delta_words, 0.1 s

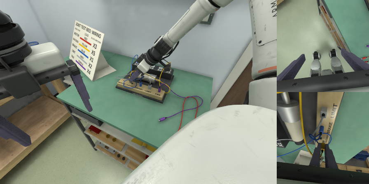R -35 401 525, -52 82 25, -43 0 -90, 13. L -188 245 156, 0 100 0, 76 0 65, 128. Base. Head -40 44. Camera 490, 0 69 72, 100 0 0

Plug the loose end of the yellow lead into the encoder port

R down 1 tipright 1 close 13 L right 0 B500500500
